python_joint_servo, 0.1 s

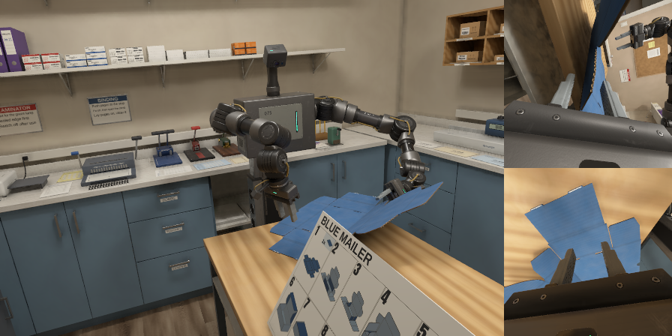R joints 102 14 -119 50 -72 40 15, 654 -203 108, -11 24 -96, -91 -41 0, 44. L joints 66 54 -105 83 12 42 -56, 573 232 30, 26 -95 -19, -46 -30 84, 44. Torso joints 767. Base. Camera 1621 -594 594, -92 27 -29, 30 95 -8
right.servo_j([1.773, 0.239, -2.076, 0.872, -1.264, 0.701, 0.258])
right.gripper.move(0.044)
left.servo_j([1.147, 0.941, -1.839, 1.454, 0.209, 0.729, -0.971])
left.gripper.move(0.044)
torso.move(0.767)
base.move(0.000, 0.000, 0.000)

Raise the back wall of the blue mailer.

right.servo_j([1.773, 0.239, -2.075, 0.873, -1.264, 0.700, 0.259])
left.servo_j([1.149, 0.943, -1.842, 1.461, 0.209, 0.721, -0.982])
